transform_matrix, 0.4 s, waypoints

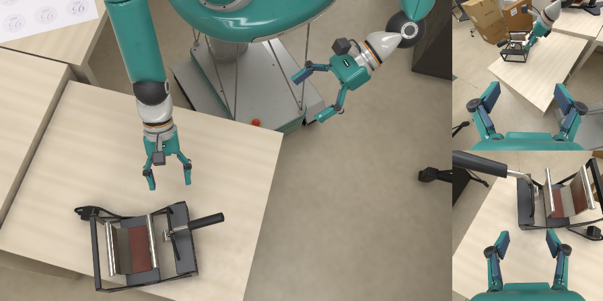R 458 -513 146, 58 -22 -78, -35 -94 0, 69. L 484 -189 279, -3 -87 -50, -98 14 -17, 96. Camera 759 -539 1079, -30 18 -94, 50 87 0
right matrix: 0.734 -0.351 0.581 0.458 -0.273 -0.936 -0.222 -0.513 0.622 0.005 -0.783 0.146; gripper: 0.069
left matrix: -0.211 -0.977 -0.035 0.484 -0.483 0.135 -0.865 -0.189 0.850 -0.166 -0.500 0.279; gripper: 0.096

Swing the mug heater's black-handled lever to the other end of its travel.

right matrix: 0.739 -0.342 0.580 0.457 -0.272 -0.940 -0.208 -0.512 0.616 -0.004 -0.788 0.150; gripper: 0.096
left matrix: -0.213 -0.977 -0.021 0.484 -0.481 0.123 -0.868 -0.188 0.850 -0.175 -0.496 0.280
